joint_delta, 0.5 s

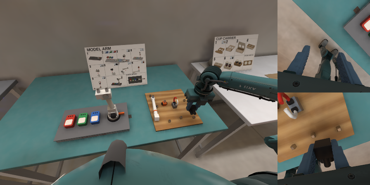R joints 69 72 -83 111 -101 80 -131, 399 -346 100, 0 0 -100, -17 -98 0, 30. L joints 99 96 -87 123 96 -100 59, 310 420 248, 0 0 -100, 52 -85 0, 55. Torso joints 489. Base. Head -10 45. Camera 109 -14 557, 70 -12 -71, -17 -99 0

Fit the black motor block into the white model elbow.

R593332534528552635885497 L500500500500500501499500 B500500500
